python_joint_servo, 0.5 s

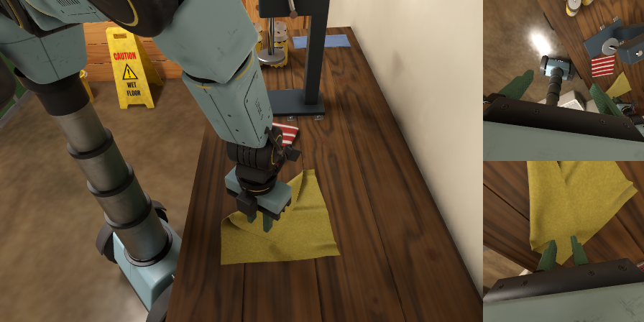R joints 0 110 -66 118 76 -23 12, 144 -533 959, 0 0 -100, 20 -98 0, 28. L joints 123 10 -96 78 -58 97 -111, 421 -1 1375, 0 0 -100, 0 -100 0, 110. Torso joints 459. Camera -87 -791 1484, 43 55 -71, 74 -67 -7
right.servo_j([0.004, 1.923, -1.160, 2.055, 1.325, -0.397, 0.215])
right.gripper.move(0.028)
left.servo_j([2.154, 0.168, -1.677, 1.364, -1.007, 1.685, -1.944])
left.gripper.move(0.110)
torso.move(0.459)

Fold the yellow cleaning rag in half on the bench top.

right.servo_j([-0.011, 1.909, -1.162, 2.037, 1.314, -0.390, 0.173])
left.servo_j([2.154, 0.167, -1.678, 1.363, -1.007, 1.685, -1.944])
